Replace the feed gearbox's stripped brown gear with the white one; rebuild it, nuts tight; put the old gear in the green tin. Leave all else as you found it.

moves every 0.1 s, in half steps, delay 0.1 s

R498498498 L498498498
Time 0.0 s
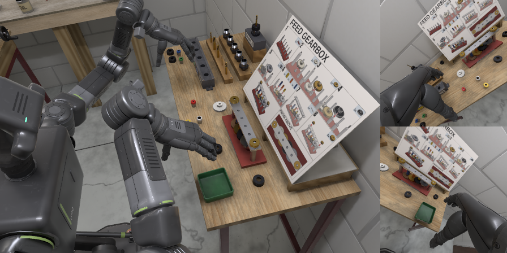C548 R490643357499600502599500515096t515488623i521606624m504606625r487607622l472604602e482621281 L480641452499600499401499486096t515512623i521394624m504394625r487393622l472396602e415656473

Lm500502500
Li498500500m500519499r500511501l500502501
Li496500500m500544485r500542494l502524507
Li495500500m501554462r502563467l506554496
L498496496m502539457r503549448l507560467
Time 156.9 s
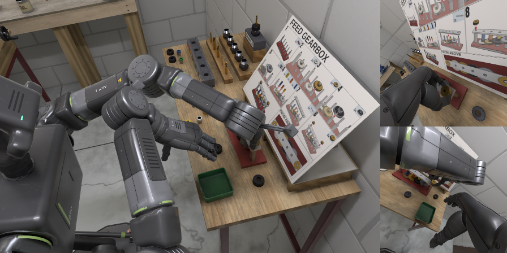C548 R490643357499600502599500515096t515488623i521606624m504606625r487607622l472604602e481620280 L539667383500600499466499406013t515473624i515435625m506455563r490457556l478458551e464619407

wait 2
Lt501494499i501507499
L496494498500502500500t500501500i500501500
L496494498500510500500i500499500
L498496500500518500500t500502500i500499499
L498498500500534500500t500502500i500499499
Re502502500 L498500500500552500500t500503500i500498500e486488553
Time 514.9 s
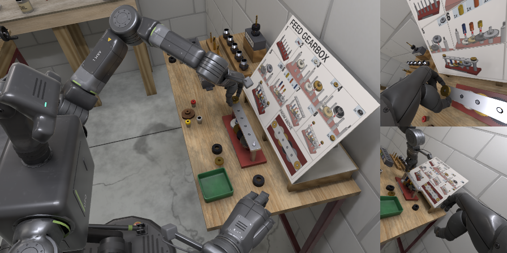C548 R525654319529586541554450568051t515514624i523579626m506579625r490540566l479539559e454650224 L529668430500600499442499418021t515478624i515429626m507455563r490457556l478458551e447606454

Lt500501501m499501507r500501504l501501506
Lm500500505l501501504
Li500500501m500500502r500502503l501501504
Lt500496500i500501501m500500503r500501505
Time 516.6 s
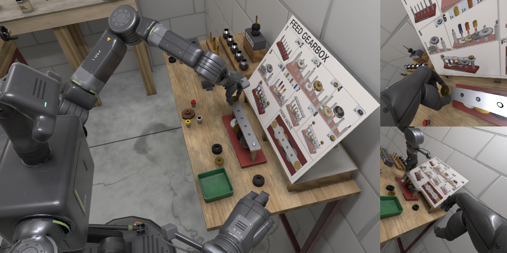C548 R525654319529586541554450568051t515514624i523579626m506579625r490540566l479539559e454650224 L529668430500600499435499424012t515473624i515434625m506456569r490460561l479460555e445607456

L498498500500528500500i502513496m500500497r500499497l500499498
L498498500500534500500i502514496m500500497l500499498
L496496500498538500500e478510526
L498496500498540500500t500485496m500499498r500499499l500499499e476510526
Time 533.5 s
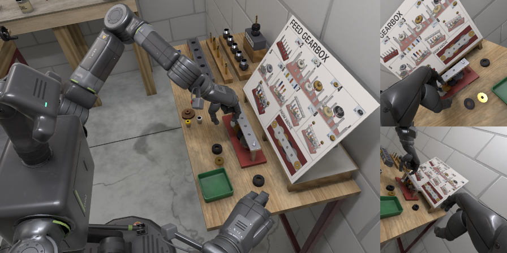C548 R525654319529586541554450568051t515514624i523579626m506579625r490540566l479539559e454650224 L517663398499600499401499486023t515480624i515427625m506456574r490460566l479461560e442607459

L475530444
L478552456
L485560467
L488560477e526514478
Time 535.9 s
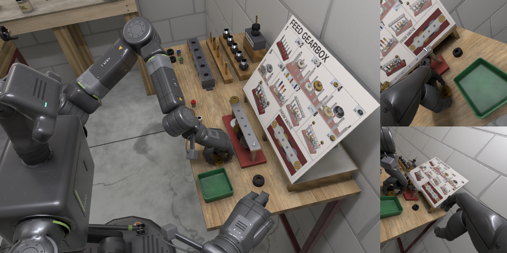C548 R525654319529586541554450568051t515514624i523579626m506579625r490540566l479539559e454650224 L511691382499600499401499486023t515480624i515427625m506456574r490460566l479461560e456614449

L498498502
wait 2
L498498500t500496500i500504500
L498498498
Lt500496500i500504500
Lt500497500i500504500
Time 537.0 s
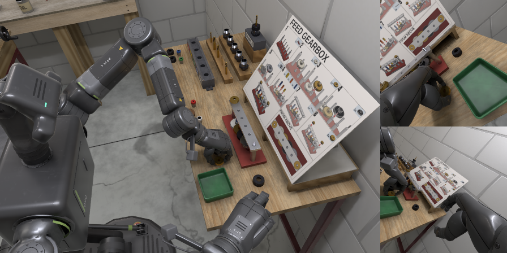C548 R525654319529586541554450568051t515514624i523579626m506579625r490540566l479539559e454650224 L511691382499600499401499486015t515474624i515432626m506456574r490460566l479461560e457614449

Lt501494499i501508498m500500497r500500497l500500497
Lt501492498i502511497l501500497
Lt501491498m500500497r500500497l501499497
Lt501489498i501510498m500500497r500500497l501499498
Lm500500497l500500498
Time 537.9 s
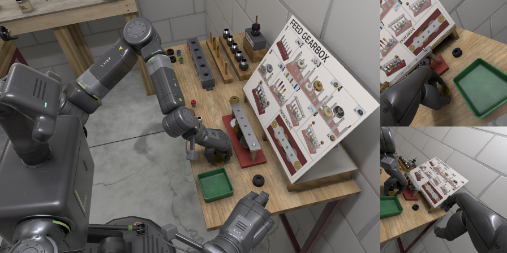C548 R525654319529586541554450568051t515514624i523579626m506579625r490540566l479539559e454650224 L511690382499600499401499486013t515473624i515434626m506456568r491460560l479460554e456614449

L498486500m500500497r499499498l500499498
L498488500
L498482502
L498478502500498500500m500499499r500499499l500499499
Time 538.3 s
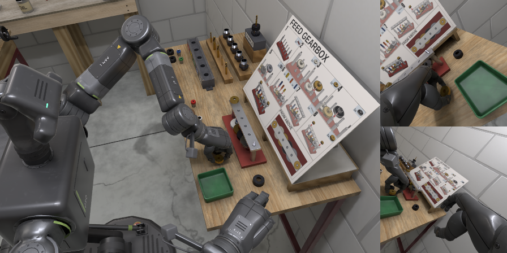C548 R525654319529586541554450568051t515514624i523579626m506579625r490540566l479539559e454650224 L511688382499600499401499486013t515473624i515434626m506456564r490459557l479459552e455612448

L498472502500488500500
L500466500500480500500
L500458500500474500500i502511497r500498499
L500454500500468500500
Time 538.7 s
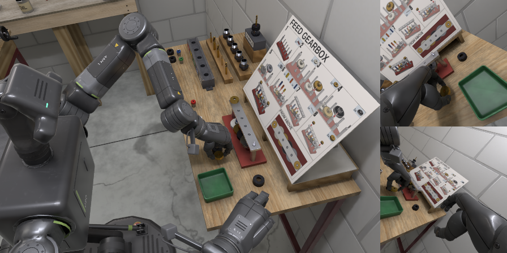C548 R525654319529586541554450568051t515514624i523579626m506579625r490540566l479539559e454650224 L512682382499600499402499478013t515473624i515434626m506455563r490458556l478458551e455609447

L500452502500466500500e497466468
L502450502500466500500
L502450502500466500500
L502452500500466500500
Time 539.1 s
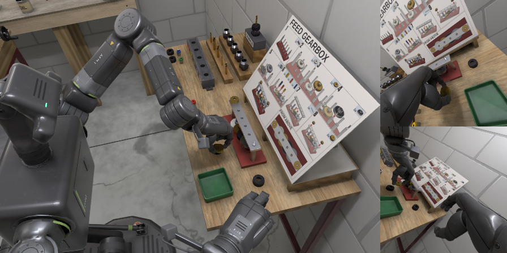C548 R525654319530586541554450568051t515514624i523579626m506579625r490540566l479539559e454650224 L513672382500600499411499455013t515473624i516434625m506455563r490457556l478458551e454602441

L510452501502466500500
L518458501502468500500
L530470500500468500500t501488497i501512497
L540482499500466500500t501487496i501513496
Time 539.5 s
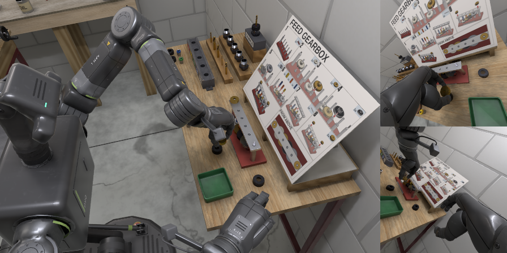C548 R525654319529586541554450568051t515514624i523579626m506579625r490540566l479539559e454650224 L515663383500600499425499434013t515473624i516434625m506455563r490457556l478458551e455598434

L544490500500466500500t501486496
L546492498500466500500e522508446
L546490498500466498500
L544488498500466498500
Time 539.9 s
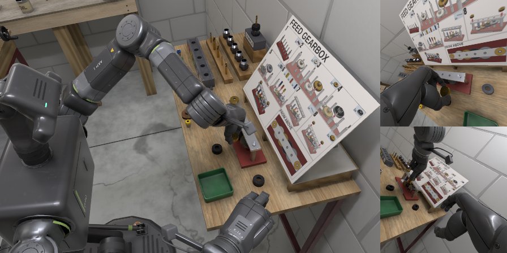C548 R525654319529586541554450568051t515514624i523579626m506579625r490540566l479539559e454650224 L525660383499600499444499417013t515472624i515434625m506455563r490457556l478458551e460600424

L544490498500466500500
L542494499500470500500
L536502497502478498500
L526508498502488498500
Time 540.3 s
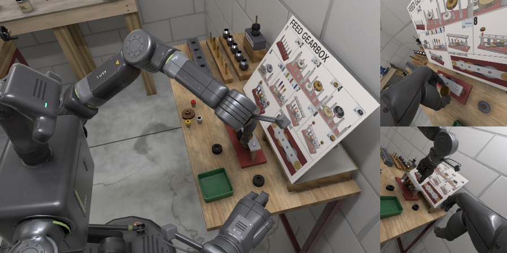C548 R525654319530586541554450568051t515514624i523579626m506579625r490540566l479539559e454650224 L534659383500600498463498407013t515472624i515435625m506455563r490457556l478458551e466605412

L512514501
L502516504
L498512502
L498508500
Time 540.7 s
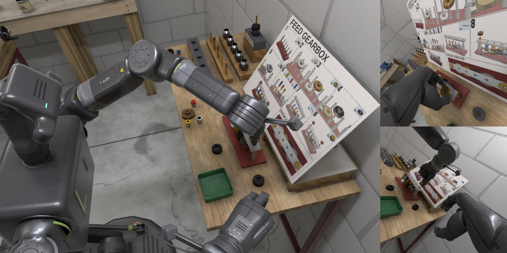C548 R525654319529586541554450568051t515514624i523579626m506579625r490540566l479539559e454650224 L539662383500600499471499404013t515472624i515435625m506455563r490457556l478458551e468608408

hold
L498500502
hold
hold
hold
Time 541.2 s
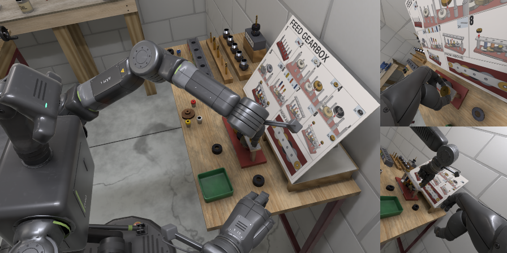C548 R525654319529586541554450568051t515514624i523579626m506579625r490540566l479539559e454650224 L539663383500600499470500404013t515472624i515435625m506455563r490457556l478458551e468609409

hold
L498498504
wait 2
L498500502
hold
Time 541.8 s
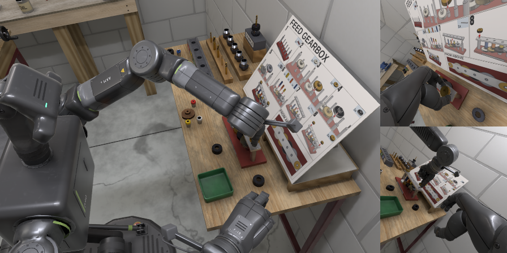C548 R525654319529586541554450568051t515514624i523579626m506579625r490540566l479539559e454650224 L539663383500600499470499404013t515472624i515435625m506455563r490457556l478458551e468609409

L496500504
L496500504
L498500502
L498502502
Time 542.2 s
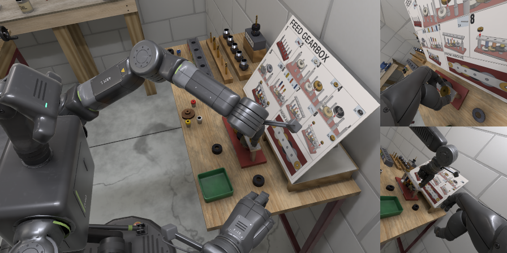C548 R525654319529586541554450568051t515514624i523579626m506579625r490540566l479539559e454650224 L539664384501600499470499404013t515472624i515435625m506455563r490457556l478458551e468609409

hold
L496502502
Lt500487496
L498502502
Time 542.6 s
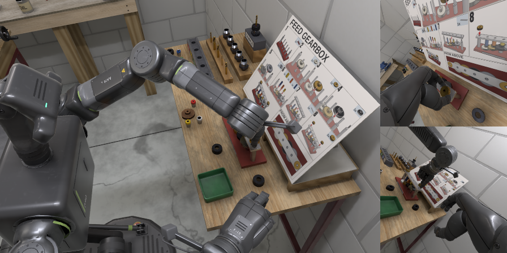C548 R525654319529586541554450568051t515514624i523579626m506579625r490540566l479539559e454650224 L539665383501600499470500404012t515472624i515434625m506455563r490457556l478458551e469610409

hold
L498502502
L496498502
hold
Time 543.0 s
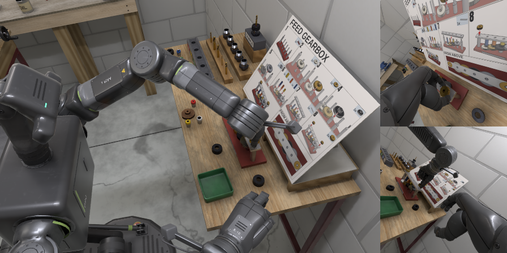C548 R525654319529586541554450568051t515514624i523579626m506579625r490540566l479539559e454650224 L539665384501600499470500404012t514472624i515435625m506455563r490457556l478458551e469610409

hold
L498498502
hold
hold
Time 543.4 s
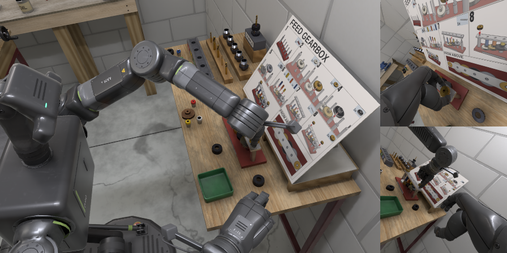C548 R525654319529586541554450568051t515514624i523579626m506579625r490540566l479539559e454650224 L539665384500600499470499404012t514472624i515435625m506455563r490457556l478458551e469610409

L498496500
hold
L496496500
L496496500
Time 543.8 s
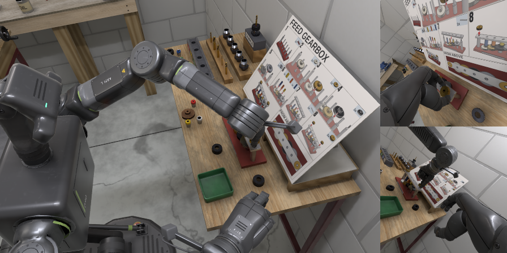C548 R525654319529586541554450568051t515514624i523579626m506579625r490540566l479539559e454650224 L539665383500600499470499404012t514472624i515435625m506455563r490457556l478458551e469610409

hold
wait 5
L498498500
hold
L498500502
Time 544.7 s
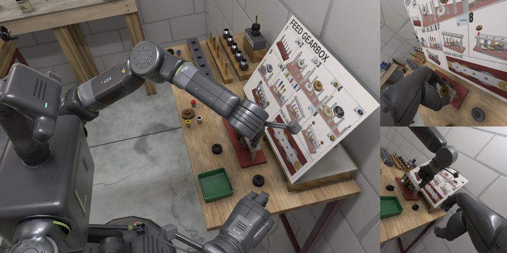C548 R525654319529586541554450568051t515514624i523579626m506579625r490540566l479539559e454650224 L539665383500600499470499404012t514472624i515435625m506455563r490457556l478458551e469610409

L498500502
L498500502
L498500502
hold
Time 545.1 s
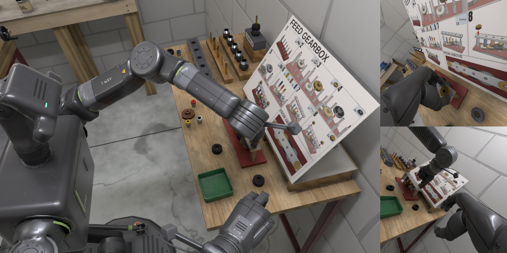C548 R525654319529586541554450568051t515514624i523579626m506579625r490540566l479539559e454650224 L539665383500600499470499404012t514472624i515435625m506455563r490457556l478458551e469610409

L496500502
L496500502
L498500502
L498500502
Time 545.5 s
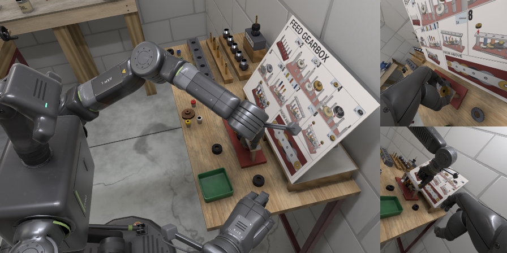C548 R525654319529586541554450568051t515514624i523579626m506579625r490540566l479539559e454650224 L539666383501600499470499404012t514472624i515435625m506455563r490457556l478458551e469610409

L496502502
hold
L496502502
L496496502
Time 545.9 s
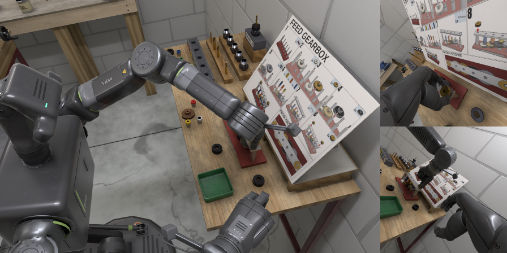C548 R525654319529586541554450568051t515514624i523579626m506579625r490540566l479539559e454650224 L539667383501600499470499404013t515472624i515435625m506455563r490457556l478458551e469610409

hold
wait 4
L496496502500504500500
L496498502500510500500
L496496502498518500500
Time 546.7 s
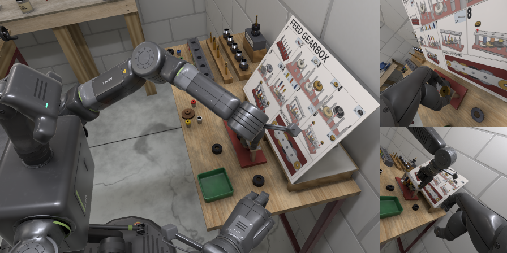C548 R525654319529586541554450568051t515514624i523579626m506579625r490540566l479539559e454650224 L539666383500600499469500405013t515473624i515435625m506455563r490457556l478458551e469610410

L496496502498528500500
L496498500500540500500
L496498500500548500500
L494498502500558500500e484488553
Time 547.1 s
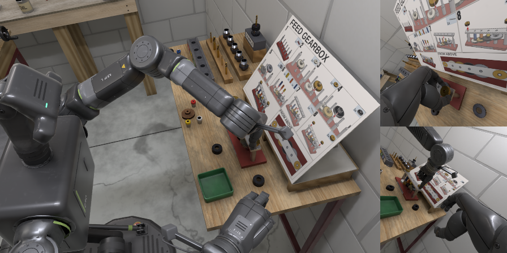C548 R525654319529586541554450568051t515514624i523579626m506579625r490540566l479539559e454650224 L539667382500600499451499413013t516472624i515435625m506455563r490457556l478458551e468609415

L494498502498566500500e481490562
L496498502498570500500e481498566
L496498500500572500500e483508568
L496498500500574500500e485516567
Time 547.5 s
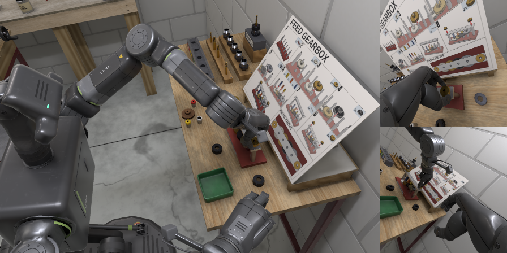C548 R525654319529586541554450567051t515514624i523579626m506579625r490540566l479539559e454651224 L539667382499600499422499438013t516472624i515434625m506455563r490457556l478458551e464607427

L496498502498572500500e485520565
L494498502498572500500e487526559
L496498502498574500500e488532555
L496498502498572500500t498488497i503514496
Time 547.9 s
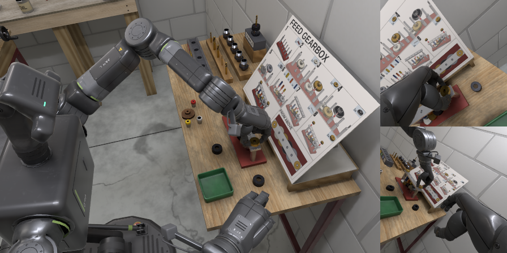C548 R525654319530586541554450568051t515514624i523579626m506579625r490540566l479539559e454650224 L538667380499600500400499493012t516472624i515434625m506455563r490457556l478458551e460610441

L496496504498574498500
L496498504498572498500
L498498502500572500500
L498500502500574500500
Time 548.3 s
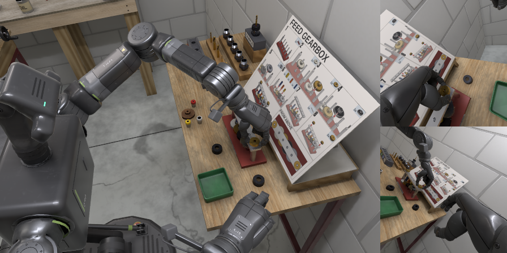C548 R525654319529586541554450568051t515514624i523579626m506579625r490540566l479539559e454650224 L537667380499600500408499539012t515472624i516434625m506455563r490457556l478458551e459619449

L498500502498574500500
L498500504498570500500e523540484
L498500504500568500500e524530472
L498500504500562500500e525526466
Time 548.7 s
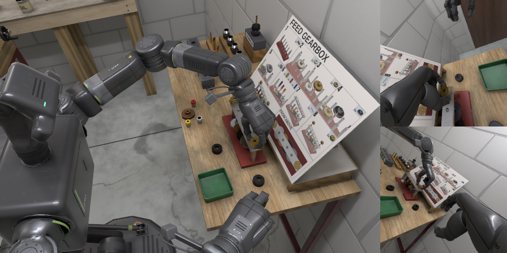C548 R525654319530586541554450568051t515514624i523579626m506579625r490540566l479539559e454650224 L535667380499600500445499584012t515472624i516434625m506455563r490457556l478458551e463629449

L498500504500554500500e523518462
L498500504500542500500
L498500504500534500500
L498500504500524500500
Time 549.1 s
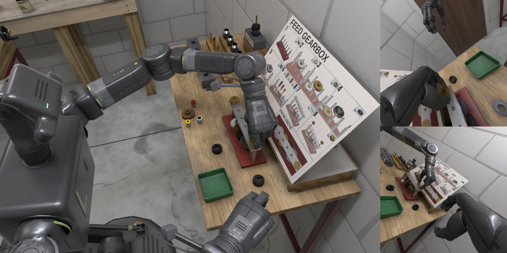C548 R525654319529586541554450568051t515514624i523579626m506579625r490540566l479539559e454650224 L534667381499600501479499598012t515472624i516434625m506455563r490457556l478458551e468633442

L498500502500514500500
L498500502500506500500t501488497i501514496
hold
hold
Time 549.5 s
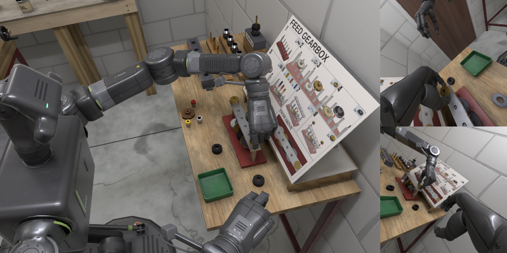C548 R525654319529586541554450568051t515514624i523579626m506579625r490540566l479539559e454650224 L534667381499600500494500600012t515472624i516434625m506455563r490457556l478458551e469634439

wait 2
Lt501494499i501507499
L498500502500498500500t500501500i500501500
L500500502500496500500i500499500
L498500504502494500500t500501500i500499500
L498498502500492500500t500502500i500498500
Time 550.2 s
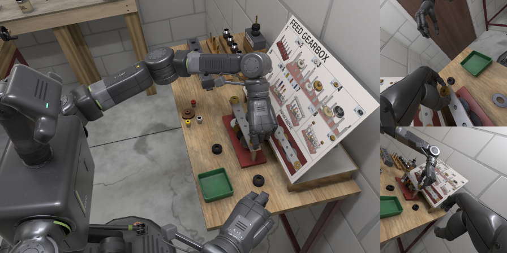C548 R525654319529586541554450568051t515514624i523579626m506579625r490540566l479539559e454650224 L534667381499600500493499600015t515474624i516433625m506455563r490457556l478458551e469634439

L498498502500484500500t500503500i500498500
L498498502500466500500t500504500i500497500
L496496500500448498500e475482542
L498494500500428498500t500502500m500501504r500501502l500501501e468468547
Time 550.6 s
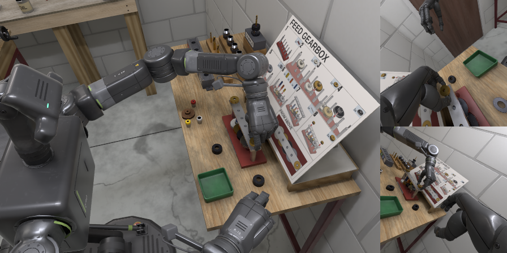C548 R525654319529586541554450568051t515514624i523579626m506579625r490540566l479539559e454650224 L535667381498600501479498598019t515476624i516430626m506455563r490457556l478458551e467634442

L498494500500412498500i500499500m500501506r500502506l501502505e465452539
L498500500498408500500t500501500m500500506r500501504l500502503e468438523
L498494500498410498500m500500506r500503504l501502505e474430502
L498500500498412500500m500500505r500502504l500501504e485436483
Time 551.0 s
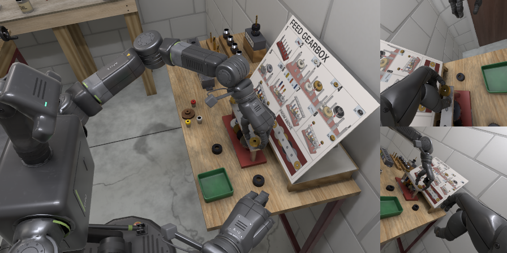C548 R525653319530586541554450568051t515514624i523579626m506579625r490540566l479539559e454650224 L536667380499600501428499570021t515478624i516428626m506456568r490458560l478460554e460623450

L498494498498414500500m500500504e493436464
L498498500500410500500r500500502l500500502e500440448
L498498500500404500500r500500502e509450431
L498498500500400500500e516460419
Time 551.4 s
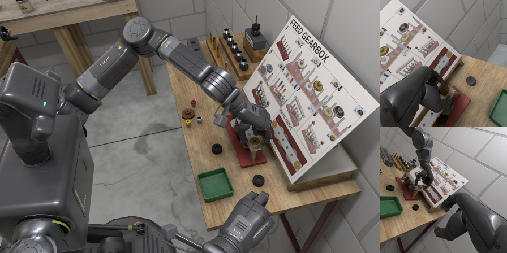C548 R525654319529586541554450568051t515514624i523579626m506579625r490540566l479539559e454650224 L537667381499600499401499512022t515479624i516428626m506456574r490461564l478461558e458610443

L500496502500398500500r500499501e521472408
L498496500500400500500r500499501e527490406
L498498500500402500500l500500501e531510407
L498498500500410500500e529518413
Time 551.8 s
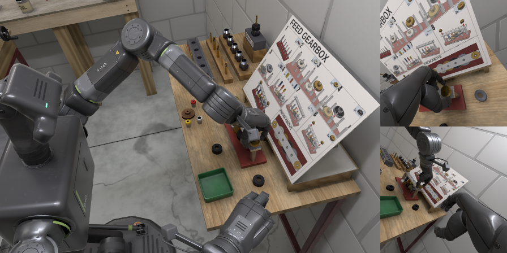C548 R525654319529586541554450568051t515514624i523579626m506579625r490540566l479539559e454650224 L539667382500600498418499442022t515479624i516428626m506456574r490460566l479461559e462604426

L496500500500424502500
L496498500500442502500
L496500500500462502500
L496498502500478500500
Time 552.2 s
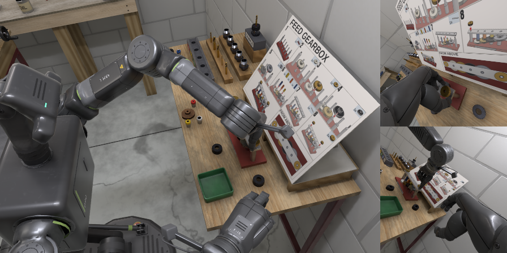C548 R525654319529586541554450568051t515514624i523579626m506579625r490540566l479539559e454650224 L539667383501600499462499408022t515479624i516428626m506456574r490460566l478461560e468608411

L496498502
hold
hold
hold
hold
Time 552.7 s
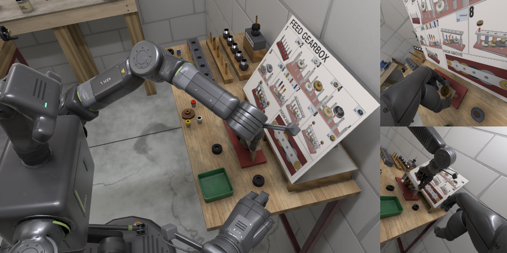C548 R525654319529586541554450568051t515514624i523579626m506579625r490540566l479539559e454650224 L539667383501600499471499404022t515479624i516428626m506456574r490460566l478461560e468609409

Lt500496501i499505500
L498498500500502500500
L496498502t501495500i500506500
L496498502500504500500t500494500i500506500
L496498502500508500500t500494500i500502500
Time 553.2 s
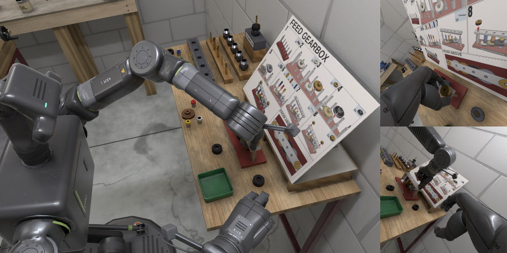C548 R525654319529586541554450568051t515514624i523579626m506579625r490540566l479539559e454650224 L539667383501600499470499405016t515475625i515432626m506456574r490460566l478461560e468609409

L496498502500514500500t500497499i500505499
L498498502500528500500t500493497i501510497m500500499r500500498l501500498
L498498502500544500500t500488496i502516495m500500497r500500497
L498498500498562500500t501486496i503516495r500500497l501500497
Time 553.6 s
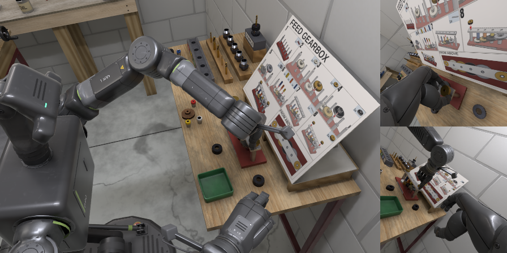C548 R525654319529586541554450568051t515514624i523579626m506579625r490540566l479539559e454650224 L539667383500600499455500411013t516473624i515434626m506456573r490460565l479461559e468608412

L496496500498576500500t500486496m500500497r500500497
L496498500500584500500m500500497r500500497l501500497
L496498500500588500500m500500497r500500497e478506580
L496498500498592500500m500500497r500500497l500500498e478514582
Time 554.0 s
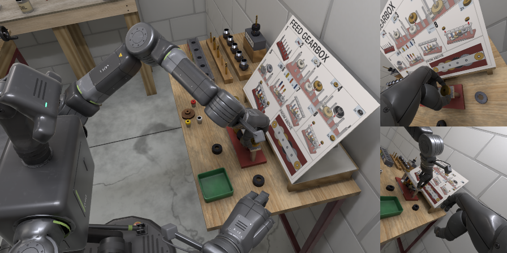C548 R525654319529586541554450568051t515514624i523579626m506579625r490540566l479539559e454650224 L539667382499600499419499442012t515472624i516434625m507456570r490460562l479461556e464607427

L496498500498592500500m500500497r500500497l500500498e480528580
L496498500498590500500e486540571
L496500500498590500500t501487497m500500497r500499498l500499498e493552561
L496498502498590500500e498556548
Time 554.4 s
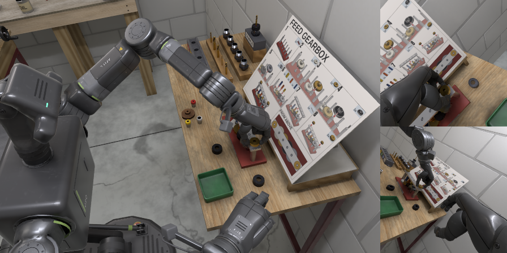C548 R525654319529586541554450568051t515514624i523579626m506579625r490540566l479539559e454650224 L537667380499600500401499513012t514472624i515434625m507456566r491460558l479461553e459612443

L498500502498588500500e511572531
L498500502500588500500t502487497m500499498r499499499l500499499e519578515
L498500502500590500500
L496500502500588500500
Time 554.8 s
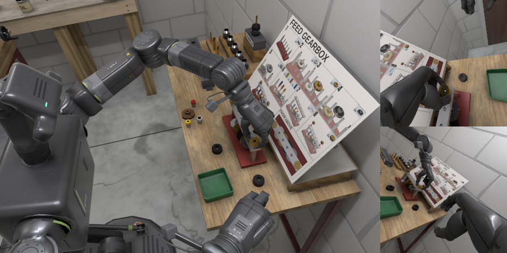C548 R525654319530586541554450568051t515514624i523579626m506579625r490540566l479539559e454650224 L536667380499600501430499571012t515472624i515434625m507455563r490459557l479459551e460625450

L496500502500584500500r500498499l500499499
L498500502500572500500
L498500502498556500500
L496500502500538500500
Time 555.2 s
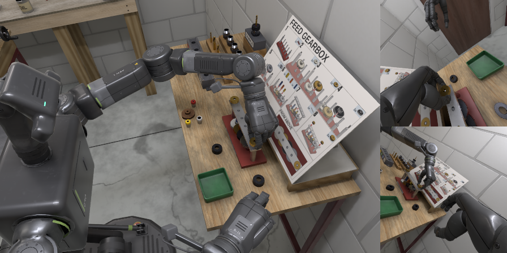C548 R525654319529586541554450568051t515514624i523579626m506579625r490540566l479539559e454650224 L535667381499600501479499598013t516472624i515434625m507455562r490457556l478458550e467634443

L496500502500524500500
L498500502500514500500
hold
hold
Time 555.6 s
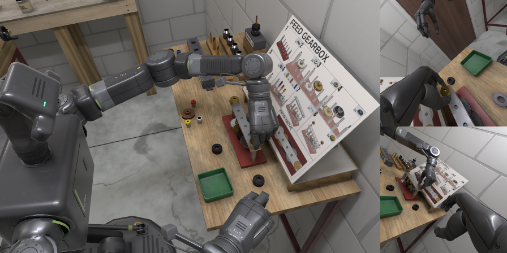C548 R525654319529586541554450568051t515514624i523579626m506579625r490540566l479539559e454650224 L535667381499600500495500600013t515472624i515434625m507455562r490457556l478458550e470636437

L496498502502498500500t501489497i502512497
L498498504502496500500t500496499i500505499
Lt500501500i500499500
L496498504500496498500t500501500i500499500
